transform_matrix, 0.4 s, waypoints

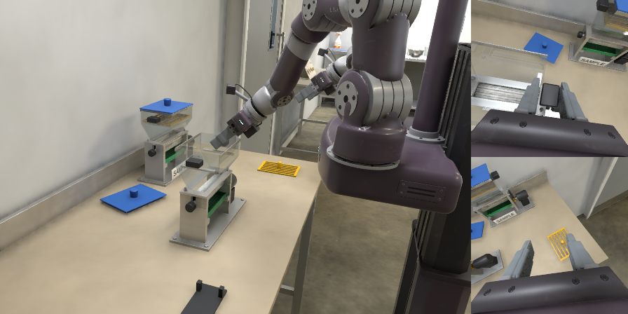R 271 -460 307, 69 -25 -68, -34 -94 0, 60. L 442 -90 224, 70 0 -71, 1 -100 0, 36. Base. Camera 71 936 570, 28 -90 -34, -95 -32 6
right matrix: 0.636 -0.340 0.693 0.271 -0.233 -0.940 -0.247 -0.460 0.736 -0.005 -0.677 0.307; gripper: 0.060
left matrix: 0.711 0.007 0.703 0.442 0.007 -1.000 0.003 -0.090 0.703 0.002 -0.711 0.224; gripper: 0.036
base: 0.000 0.000 0.000

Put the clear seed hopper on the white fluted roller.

right matrix: 0.636 -0.340 0.692 0.271 -0.234 -0.940 -0.247 -0.459 0.735 -0.004 -0.678 0.307
left matrix: 0.710 0.007 0.704 0.442 0.000 -1.000 0.010 -0.091 0.704 -0.007 -0.710 0.225; gripper: 0.026
